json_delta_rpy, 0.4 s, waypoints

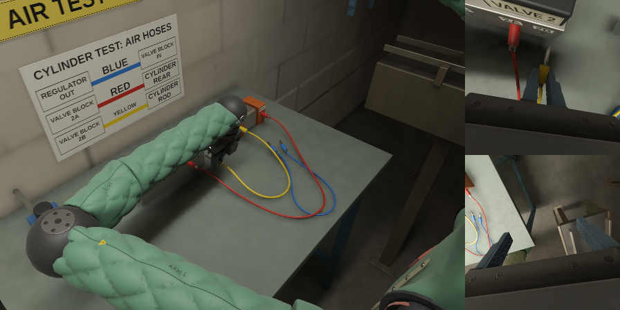R 738 -623 375, 0 1 -100, 0 -100 -1, 110. L 747 4 58, 26 4 -97, 12 -99 -1, 14. Camera 102 510 783, 57 -50 -65, -66 -75 0

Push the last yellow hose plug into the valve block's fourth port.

{"right": {"position": {"x": 0.4, "y": -0.5, "z": -0.5}}, "left": {"position": {"x": 5.2, "y": 11.1, "z": -5.1}, "rotation": {"roll": 0.0, "pitch": 0.0, "yaw": 0.1}, "grip": 0.00}}
